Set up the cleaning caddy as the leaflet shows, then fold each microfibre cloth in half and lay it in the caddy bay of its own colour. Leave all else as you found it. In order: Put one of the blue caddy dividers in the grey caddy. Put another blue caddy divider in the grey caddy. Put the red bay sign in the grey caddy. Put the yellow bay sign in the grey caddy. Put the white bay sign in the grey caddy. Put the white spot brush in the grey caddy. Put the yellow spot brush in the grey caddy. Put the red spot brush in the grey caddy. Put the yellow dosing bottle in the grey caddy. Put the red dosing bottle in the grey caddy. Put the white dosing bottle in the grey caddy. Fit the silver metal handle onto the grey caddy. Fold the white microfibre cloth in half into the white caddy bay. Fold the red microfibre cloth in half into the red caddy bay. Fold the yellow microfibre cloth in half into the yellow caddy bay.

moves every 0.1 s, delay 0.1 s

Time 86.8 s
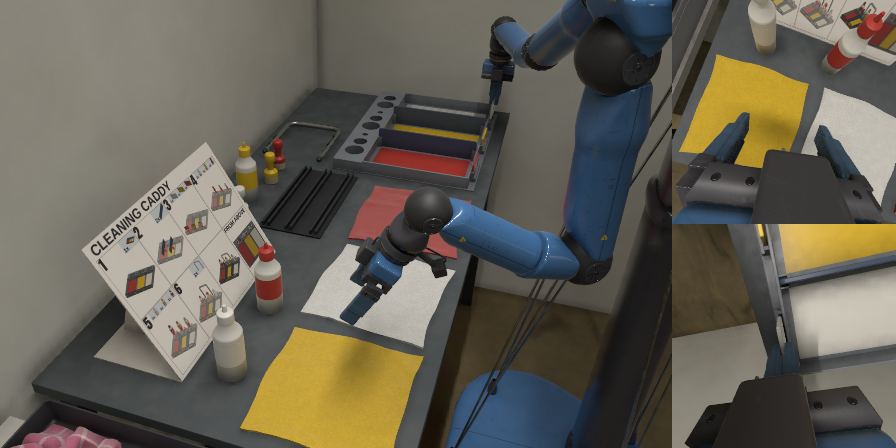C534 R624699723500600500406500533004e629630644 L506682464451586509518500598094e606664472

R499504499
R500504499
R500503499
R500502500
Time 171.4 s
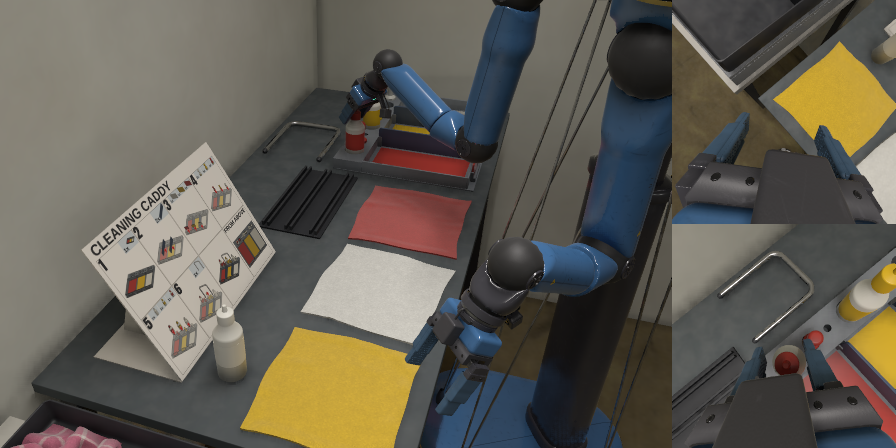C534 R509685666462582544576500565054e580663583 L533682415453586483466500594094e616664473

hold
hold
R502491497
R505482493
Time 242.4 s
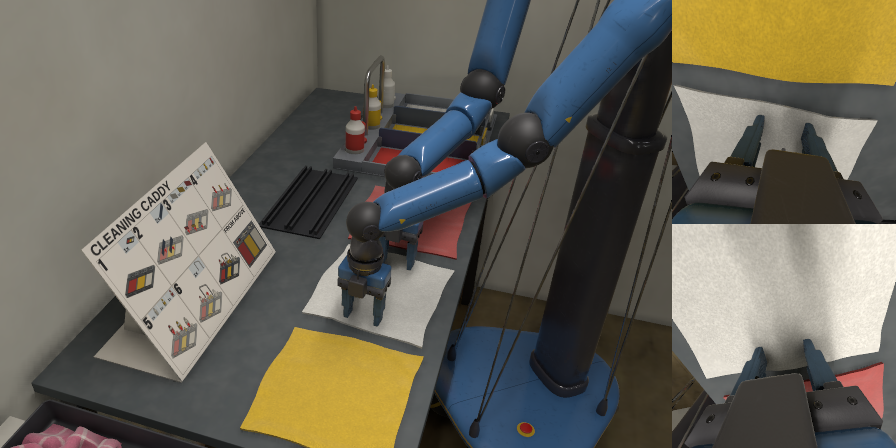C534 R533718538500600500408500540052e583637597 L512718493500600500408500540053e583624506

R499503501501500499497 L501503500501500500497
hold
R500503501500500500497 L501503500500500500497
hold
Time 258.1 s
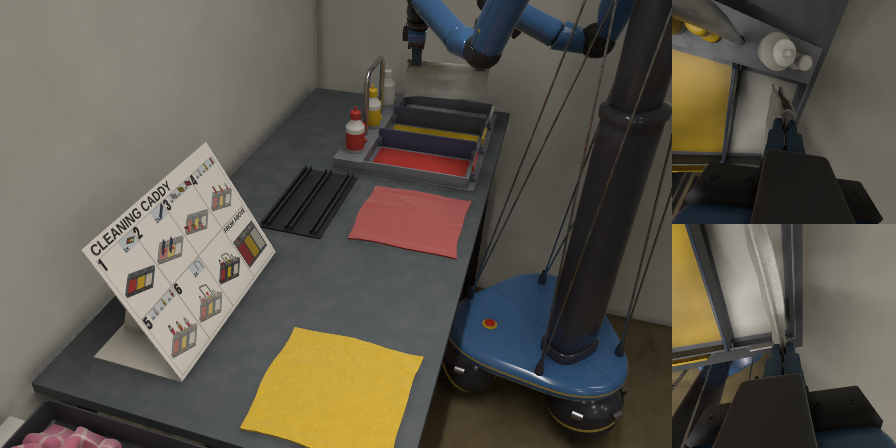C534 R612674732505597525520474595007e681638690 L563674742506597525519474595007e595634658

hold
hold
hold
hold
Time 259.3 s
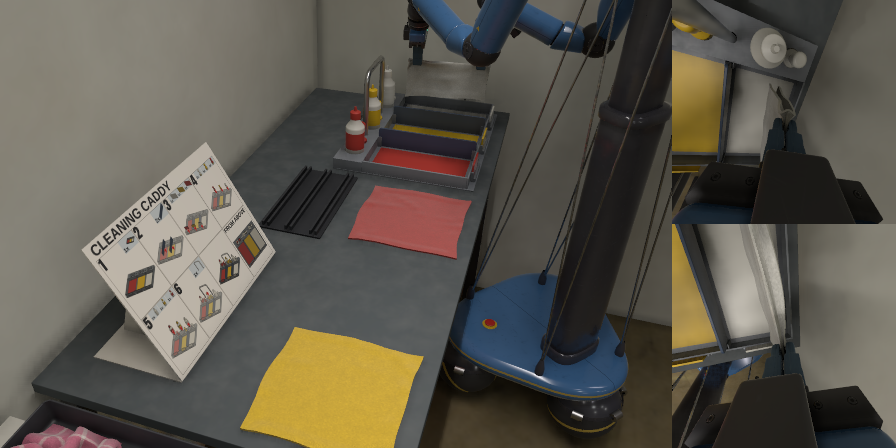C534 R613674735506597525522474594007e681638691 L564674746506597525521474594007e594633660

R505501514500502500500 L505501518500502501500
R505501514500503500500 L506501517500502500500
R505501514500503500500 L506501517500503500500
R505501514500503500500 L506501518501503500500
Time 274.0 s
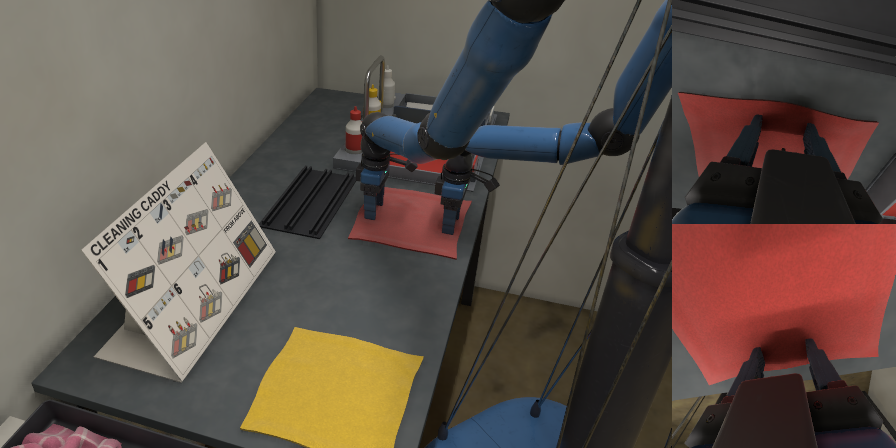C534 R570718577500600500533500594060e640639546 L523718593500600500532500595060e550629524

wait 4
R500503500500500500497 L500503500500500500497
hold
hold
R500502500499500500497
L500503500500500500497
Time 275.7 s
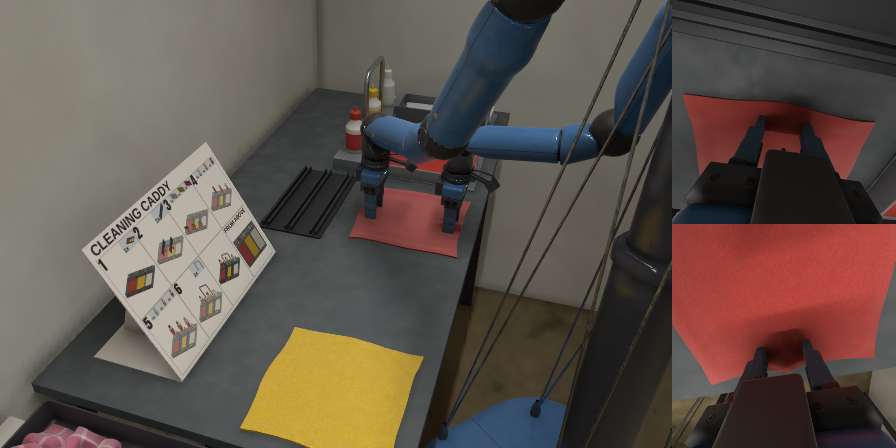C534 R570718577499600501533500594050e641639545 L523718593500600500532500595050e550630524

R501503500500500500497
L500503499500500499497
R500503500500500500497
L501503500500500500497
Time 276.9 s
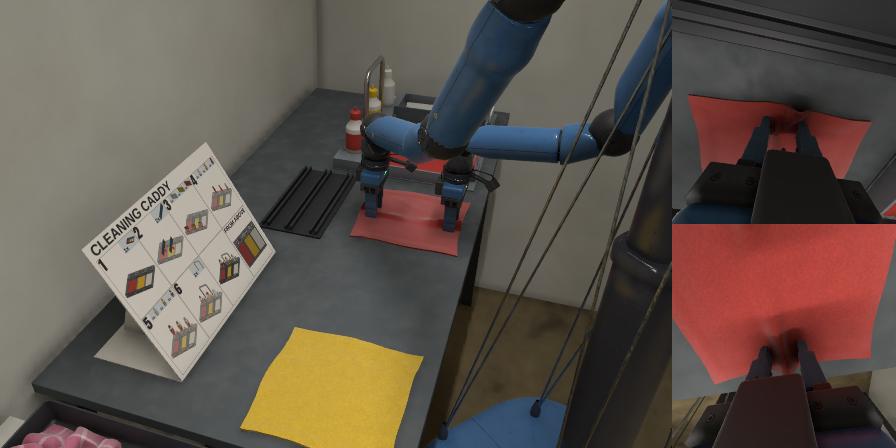C534 R570718577500600501533500594039e640639545 L523718593500600501532499595038e550630524

R501503500499500499497 L500503499
L500504499500500499497
R501503500500500500497
L500503500500500500497
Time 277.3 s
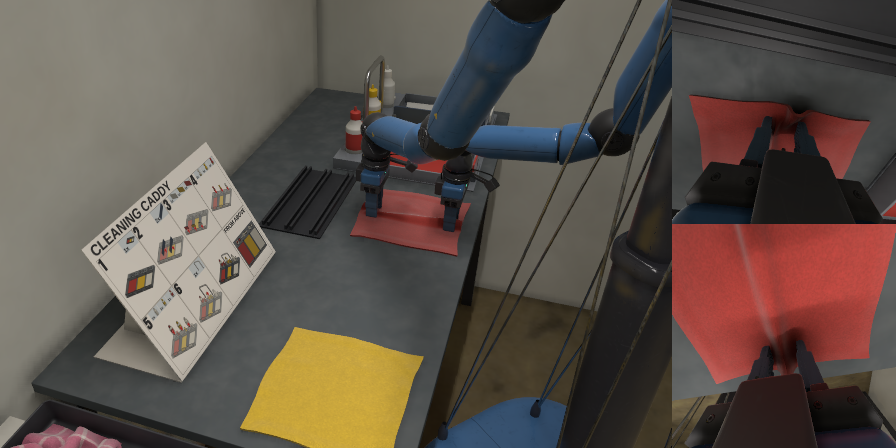C534 R570718577500600500533500594033e640639545 L523718593501600501532499595034e550629524

R501504500500500499497
L501503500500500500497
R501503500499500500497
L500504499500500500497
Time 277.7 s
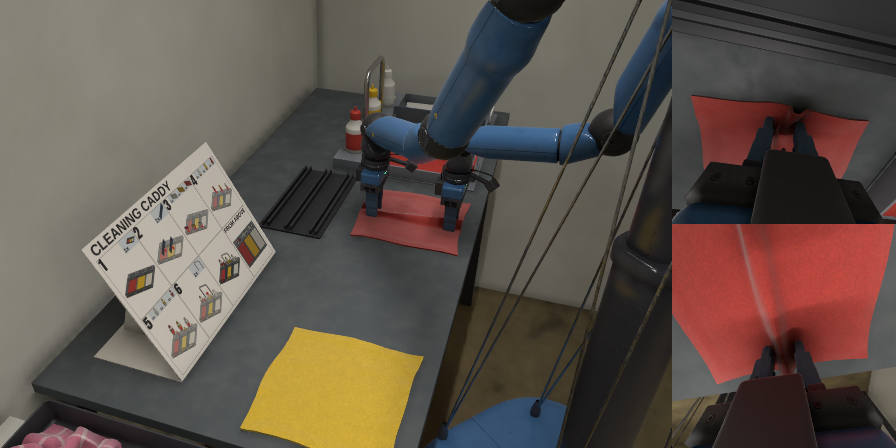C534 R570718577500600501533499594031e640639546 L523718593500600501532499595030e550630524

R501503500500500500497
L500503499499500499497
R500503499500500499497
L500503500500500500497
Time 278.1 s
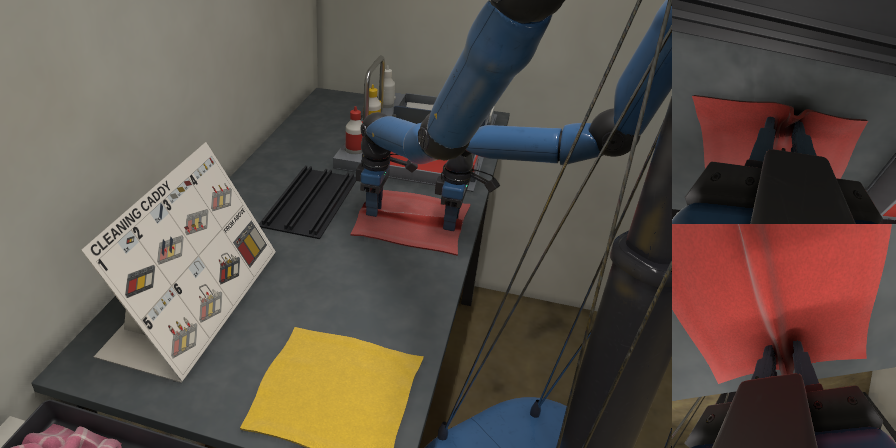C534 R570718577499600500533500594027e640639545 L523718593500600500532500595027e550629524

R501503500499500500497
L501504499500500500497
R501503500500500500497
L500503499500500499497
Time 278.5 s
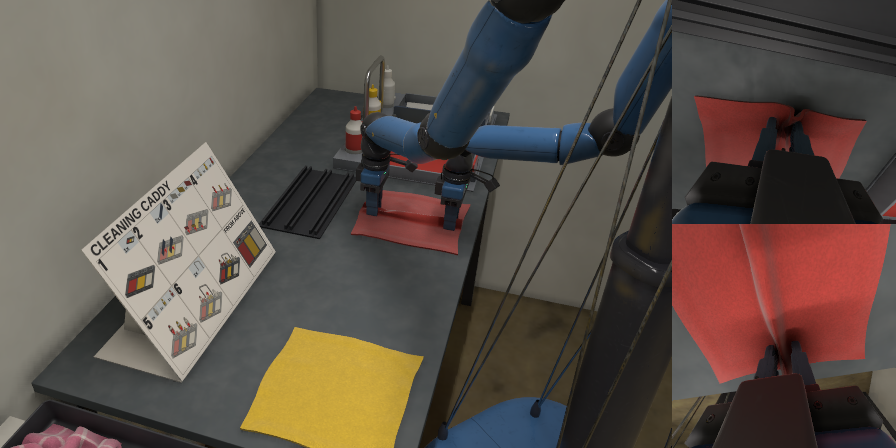C534 R570718577500600500533500594021e640639545 L523718593500600501532499595023e550629524

R501504500500500499497
L500503499500500500497
R501503500500500500497
L501504500499500500497
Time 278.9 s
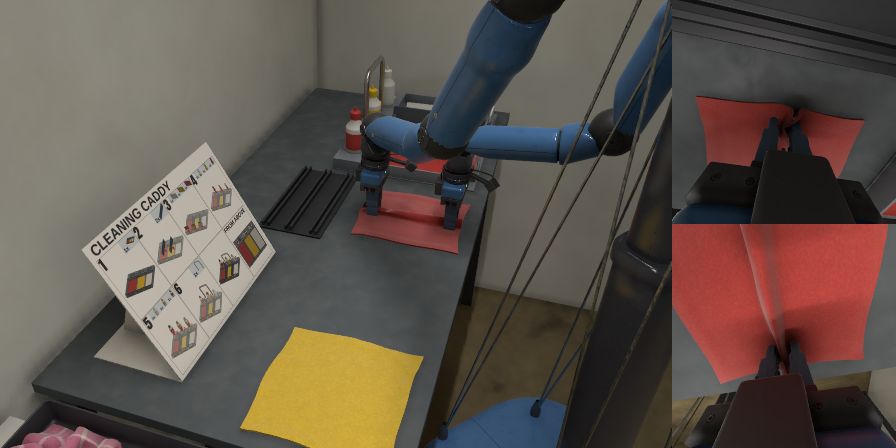C534 R570718577500600501533499594017e640639545 L523718593500600501532499595019e550630524

R501503500499500500497
L500503499500500500497
R501503500500500499497
L500504499500500499497
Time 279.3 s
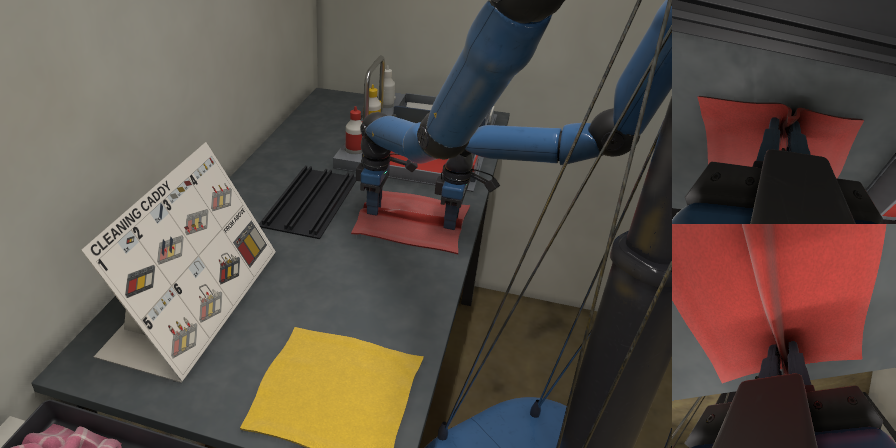C534 R570718577500600500533500594015e640639546 L523718593500600500532500595016e550629524

R501503499500500500497
L500503499
R501504500499500500497
hold
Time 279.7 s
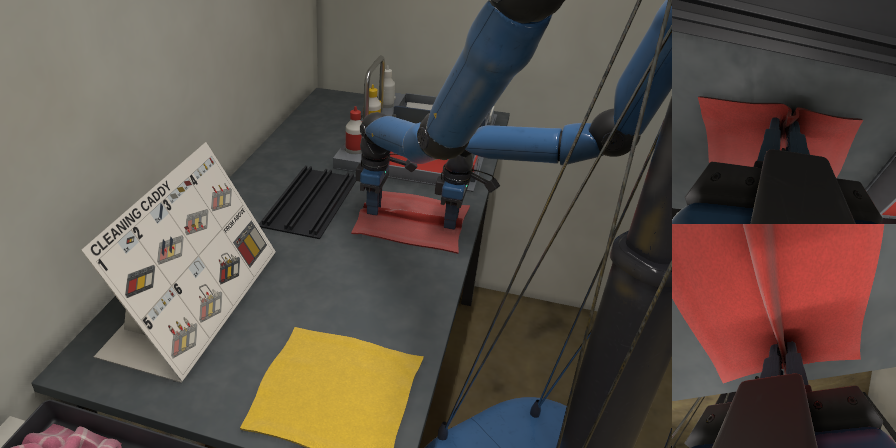C534 R570718577500600501533499594011e640639545 L523718593501600501532499595014e550629524

R501503500 L501503500500500500497
R501503500500500499500
L500504499
hold
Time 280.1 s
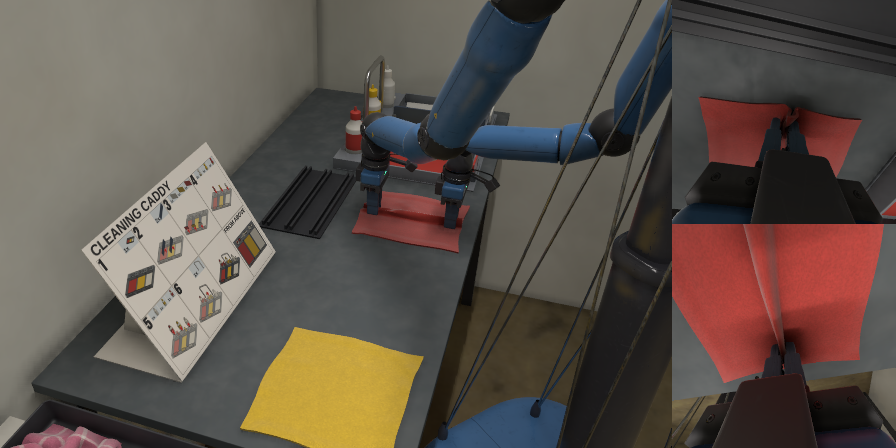C534 R570718577500600500533500594008e640639546 L523718593500600501532499595013e550630524

hold
L500503499
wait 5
L501504499499500500494
L501503499499500500494
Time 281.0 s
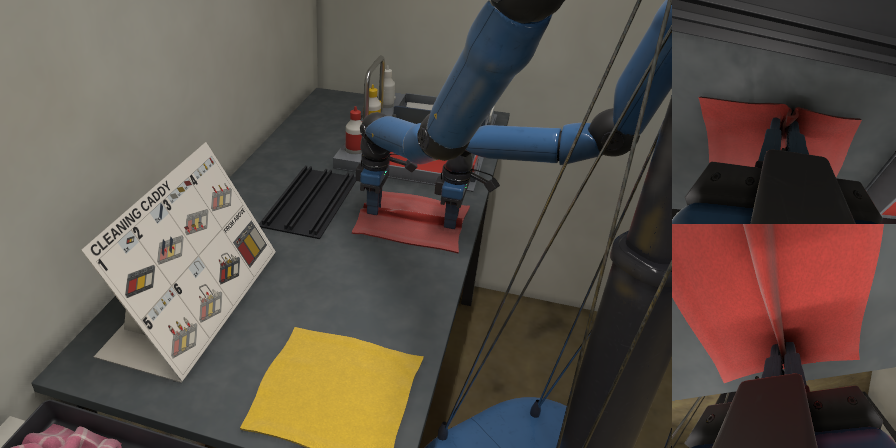C534 R570718577500600500533500594008e640639546 L523718593500600501532499595013e550629524

L500503499500500500494
L500503500500500500495
hold
hold
hold
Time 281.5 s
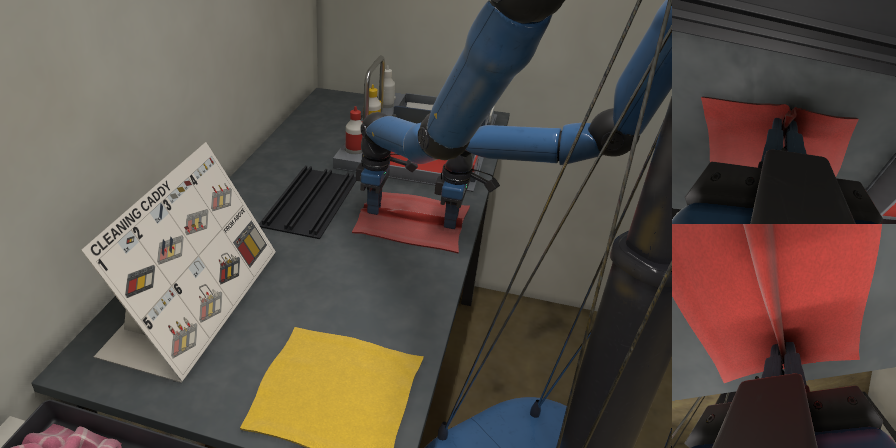C534 R570718577500600500533500594008e640639546 L523718593500600501532499595008e550630524

hold
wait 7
R500500501
hold
hold
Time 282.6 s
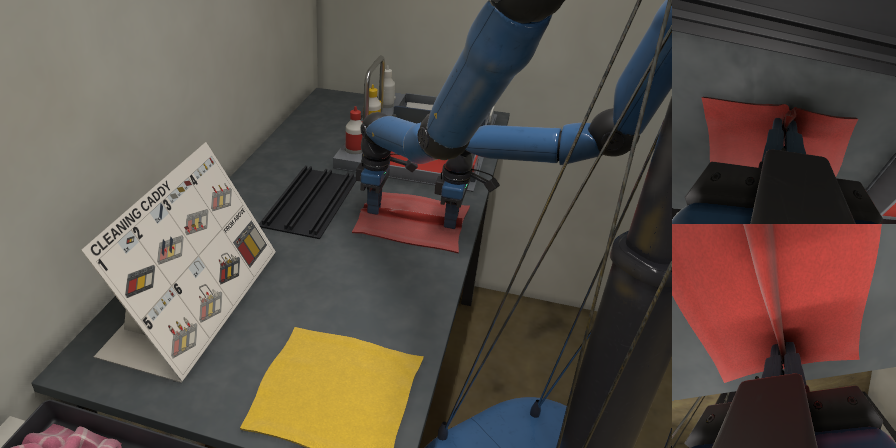C534 R570718577500600500533500594008e640639546 L523718593500600500532500595007e550630524

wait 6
R500500501500500500497
hold
hold
hold
hold
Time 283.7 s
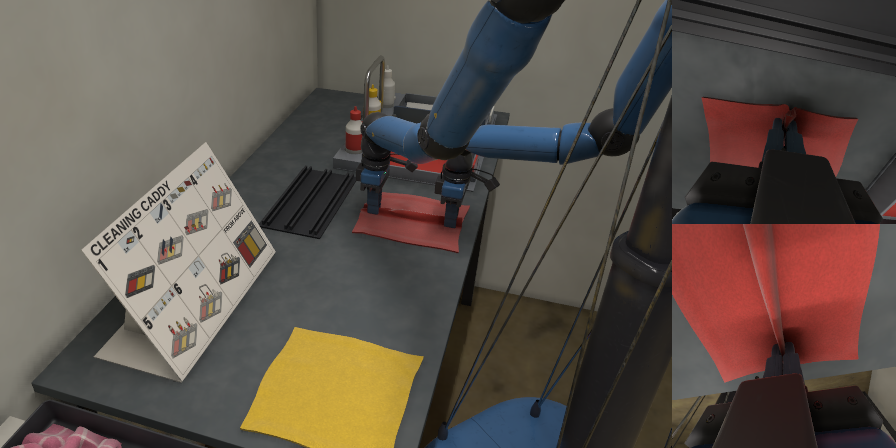C534 R570717577500600500533500594006e640639546 L523718593500600500532500595007e550630524

hold
hold
R500501500500500500508
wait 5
R500500500500500500490
hold
hold
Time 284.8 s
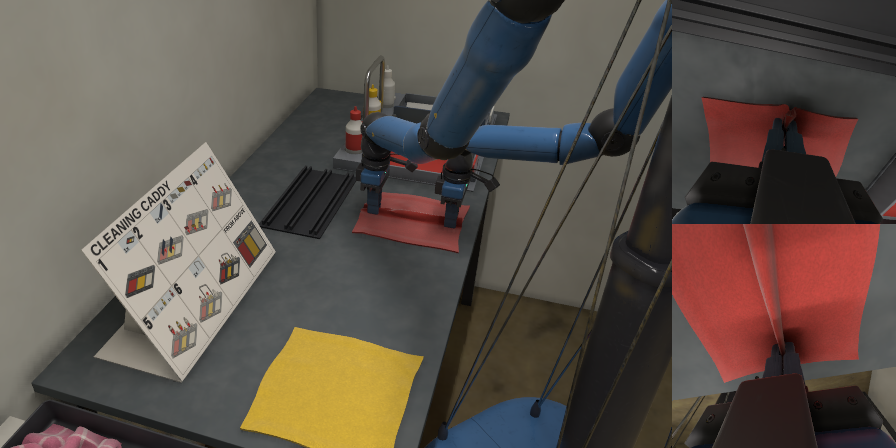C534 R570717577500600501533500594006e641639545 L523718593500600500532500595007e550630524

hold
hold
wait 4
R500498500 L500498499
R500494499 L500492499
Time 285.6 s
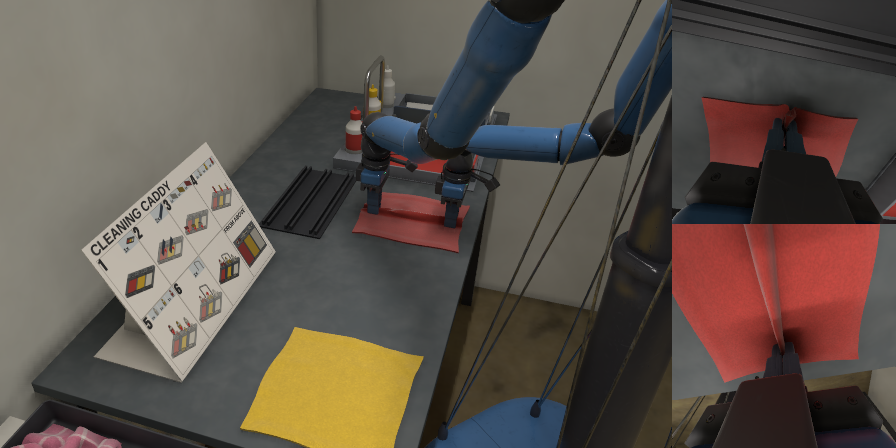C534 R570717577500600500533500594005e641639545 L523718593500600500532500595007e550630524

R500487499 L500485499
R500481499 L500479499
R500477499 L500477499
R500476499 L500475500
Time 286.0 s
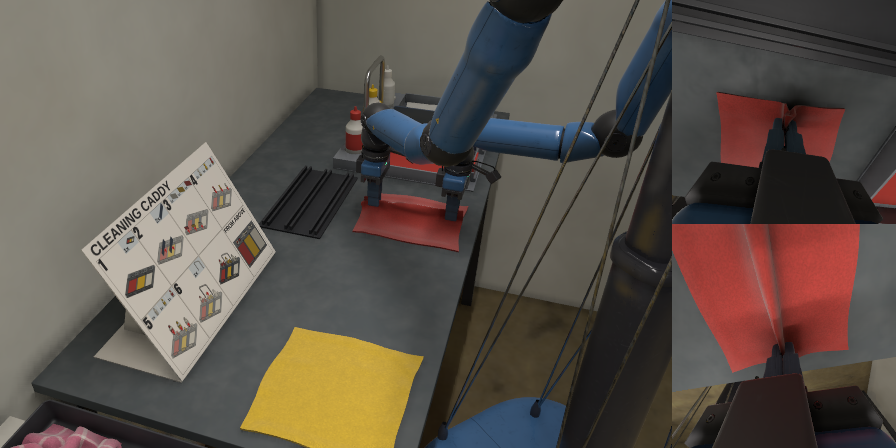C534 R569709577500600501533500594005e642639545 L523709593500600501532499595007e551632520

R501477500500500500500 L500475500500500501500
R500477500 L500476500
R500476501 L500476500
R499475502500500501500 L499475501
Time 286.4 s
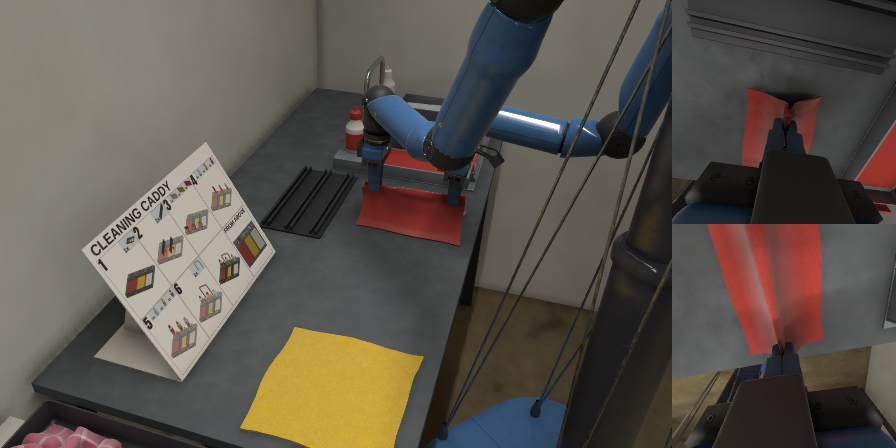C534 R570700577499600501533500594005e643640544 L523699593499600501532499595007e552633518

R500475503 L499476502
R501476504 L500476504
R501478507502500499500 L502478507502501500500
R502480511505500498500 L502480511505501499500
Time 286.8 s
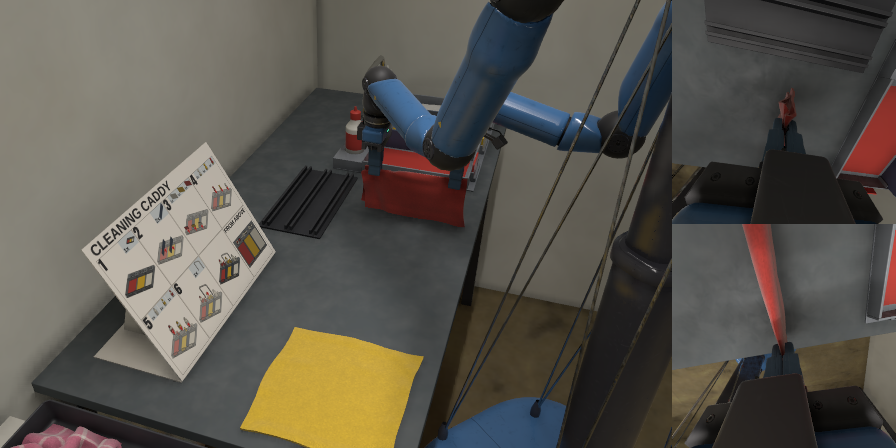C534 R570688579498600502533499594005e643639545 L523687595499600502533498594007e552632519

R502482515507500497500 L501482515507500498500
R501483517507501497500 L500482517507500497500
R500484518507501497500 L501483518507500497500
R500484519507500497500 L501484518507500498500
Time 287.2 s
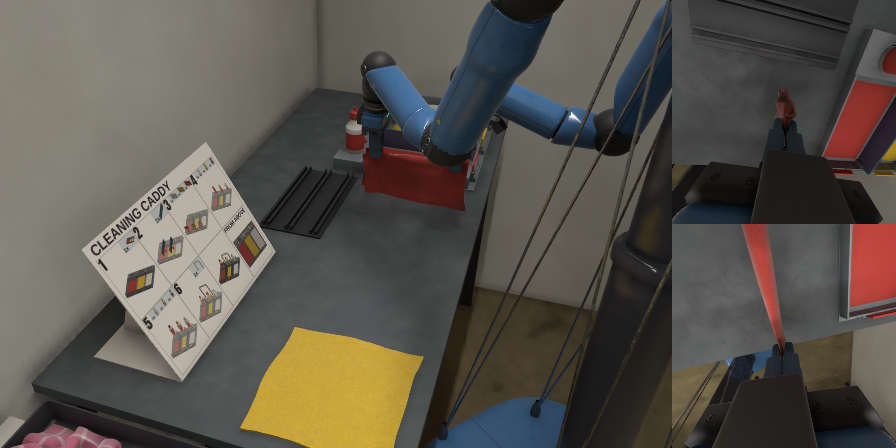C534 R570680586503599512534488593005e640639546 L524679602503599513533487594007e551631521

R501486517507500498500 L502485516506500498500
R501487514506500498500 L502487514506500498500
R502491510505500499500 L502490510505500499500
R501494506503500499500 L501493506503500499500
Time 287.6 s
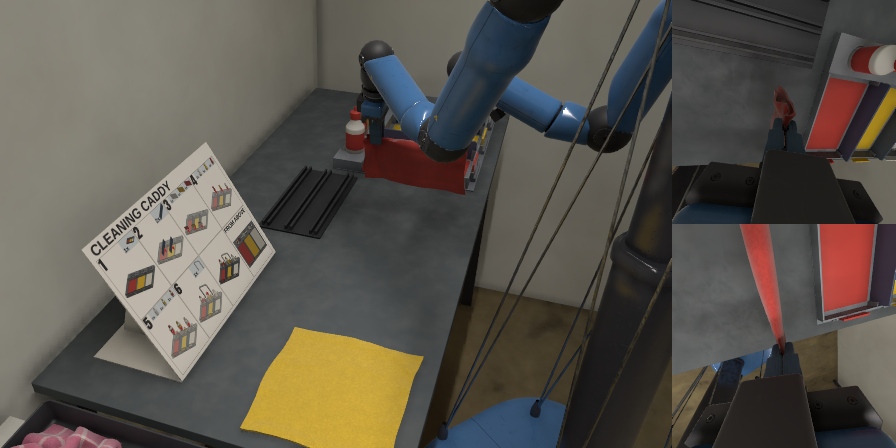C534 R571675593505598520533479592005e638638547 L524674608505598521532479592007e550630523

R501497502502500499500
hold
R500500500 L500500500
hold
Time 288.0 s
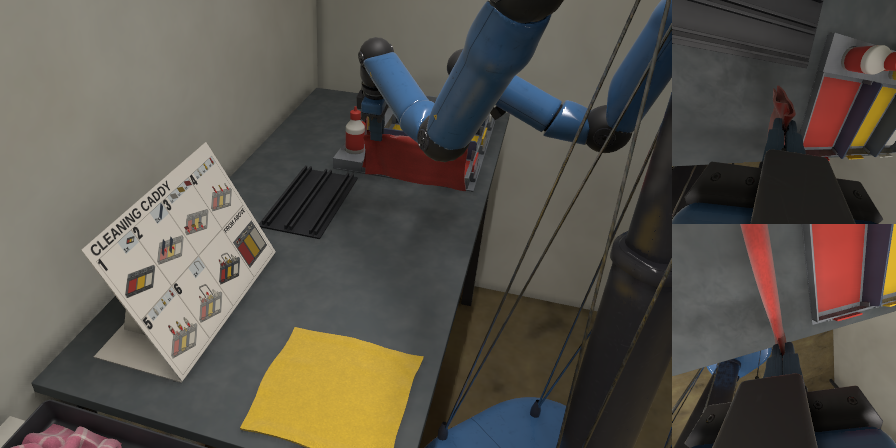C534 R571674593506597522533478592005e637638547 L524673609506597522532478592007e550630523

hold
hold
hold
hold
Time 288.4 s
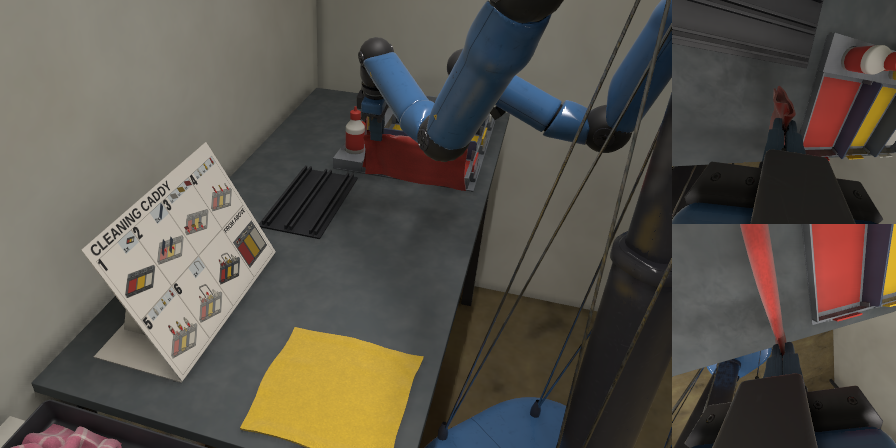C534 R571674593506597522533478592005e637638547 L524673609506597522532478592007e550630523

hold
hold
hold
hold
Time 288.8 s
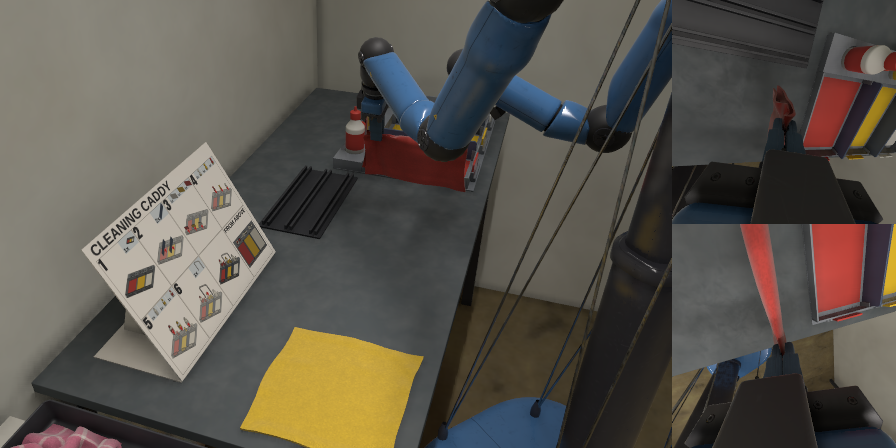C534 R571674593506597522533478592005e637638547 L524673609506597522532478592007e550630523

hold
hold
hold
hold
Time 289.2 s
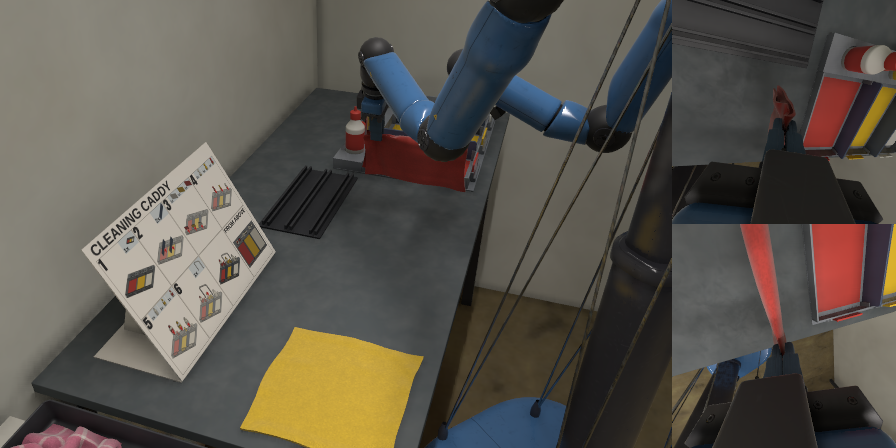C534 R571674593506597522533478592005e637638547 L524673609506597522532478592007e550630523

B501499500
B504496500
B510491500
B515485500
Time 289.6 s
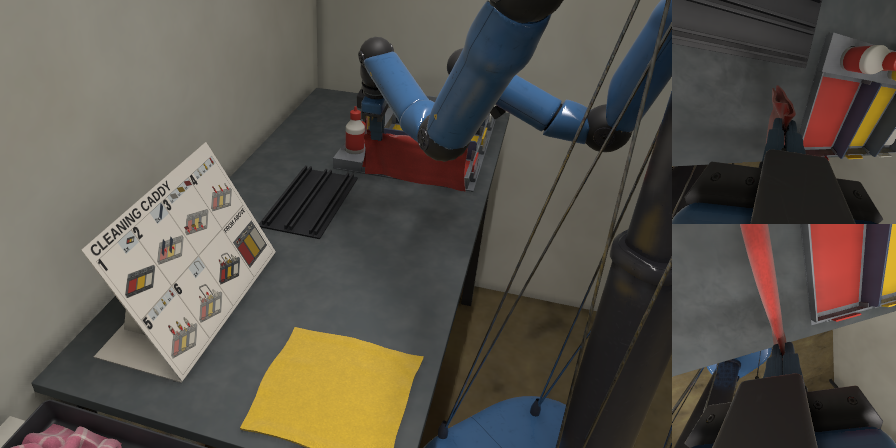C534 R571674594506597522533477592005e637638548 L525673610506597522532477592007e550630524

B520481500
B524477500
B528473500
B530471500
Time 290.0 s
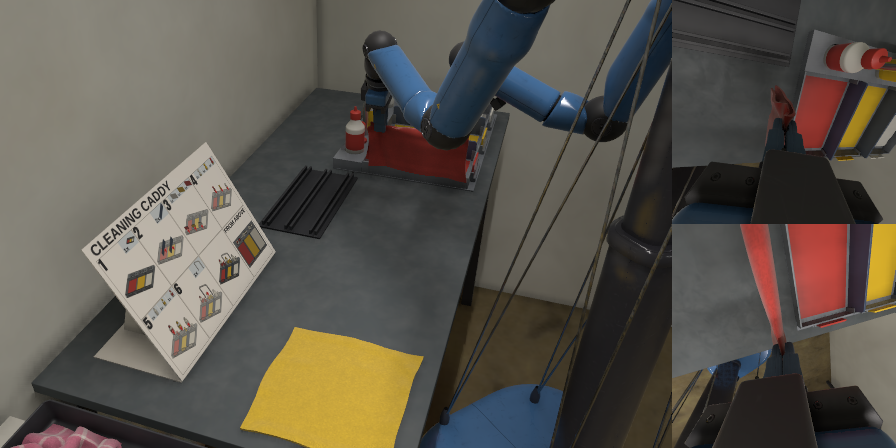C534 R575674610506597522533478592005e641638564 L528673626506597522532477592007e554630540

B532469500
B532468500
B533468500
B533469500
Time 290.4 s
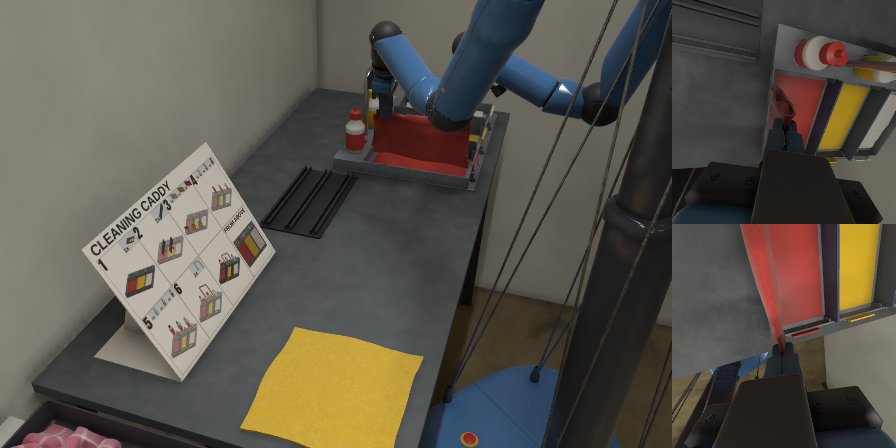C534 R579674627506597522533478592005e645638579 L532673643506597522532478592007e558630554

B531470500
B528473500
B525476500
B522479500
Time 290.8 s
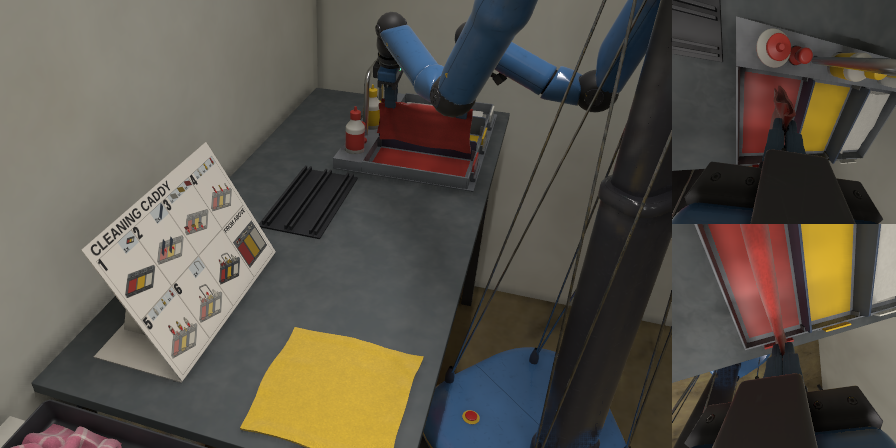C534 R584674648506598521533478592005e650638601 L537673663506598521532478592007e563630577

B517483500
L500499498501500500500 B512489500
B507494500
hold
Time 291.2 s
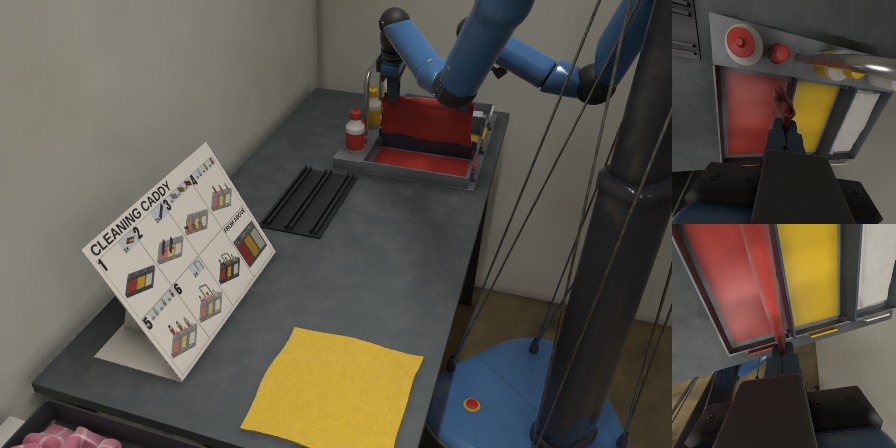C534 R586674655506598521533478592005e652638609 L539673671506597522532478592007e565630584

hold
hold
hold
hold
